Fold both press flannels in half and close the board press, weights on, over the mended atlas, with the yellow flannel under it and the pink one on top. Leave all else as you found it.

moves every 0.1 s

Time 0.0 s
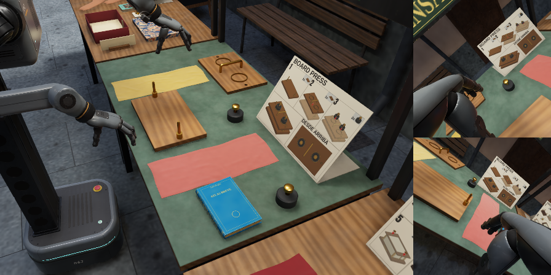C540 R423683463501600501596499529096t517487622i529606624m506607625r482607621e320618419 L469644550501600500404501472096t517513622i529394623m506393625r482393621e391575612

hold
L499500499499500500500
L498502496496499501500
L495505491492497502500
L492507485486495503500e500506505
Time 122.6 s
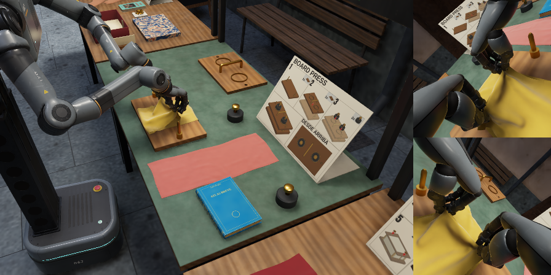C540 R467702533499600500568501574000t516547620i524558624m506558623r487554621e390650451 L452702556498600500400498499000t516462624i524449625m506449625r487452621e369641624

R501499500 L500499501500500499500
R501499500501500499500 L501498501500500498500
R502498500 L502497501500500498500
R502498500502500498500 L502496501500500497500
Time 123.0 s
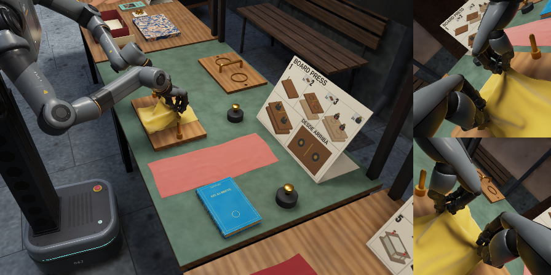C540 R467701533500600500568500574000t516547620i524558624m506558623r487554621e390650451 L453702556500600500400500498000t516462624i524449625m506449625r487452621e369641624

R503497501503500497500 L503495502500500496500
R503497501503500497500 L503495502500500496500
R503496501503500497500 L503494502500500496500
R503497501503500497500 L503494502500500496500
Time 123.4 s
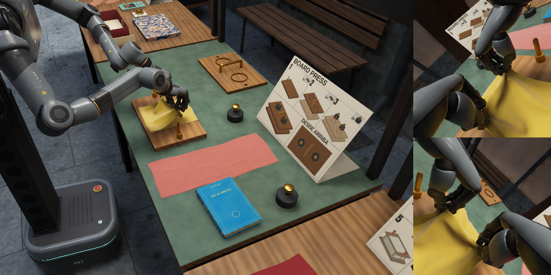C540 R469700533503600504568495574000t516547620i524558624m506558623r487554621e389650450 L454700557505600500400505499000t516462624i524449625m506449625r487452621e368641625

R502498500503500498500 L503495502500500496500
R502498500502500498500 L502496501500500497500
R502498501501500498500 L501496501500500498500
R501498501501500499500 L501497501
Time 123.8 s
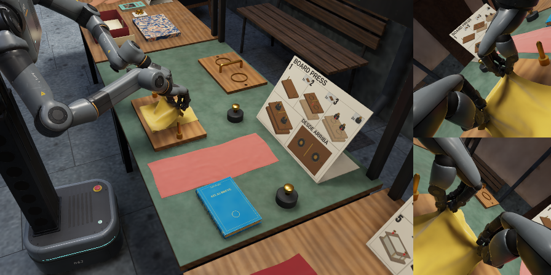C540 R470699534507599508567490573000t516547620i524558624m506558623r487554621e388651450 L456697557511599501401511499000t516462624i524449625m506449625r487452621e367641626

L501499501500500499500
hold
hold
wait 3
R501500500
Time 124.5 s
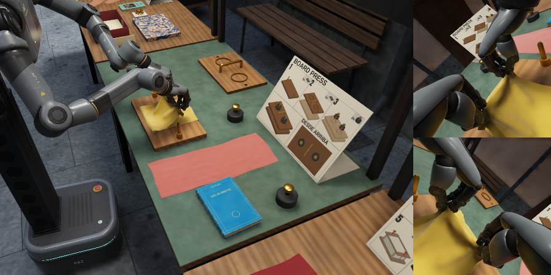C540 R470699534507599509567489573000t516547620i524558624m506558623r487554621e387651450 L456697557511599501401511499000t516462624i524449625m506449625r487452621e367641626

R501501501 L501501501
R501502501 L502502501
R502503501 L502503501
R503504501 L502504501
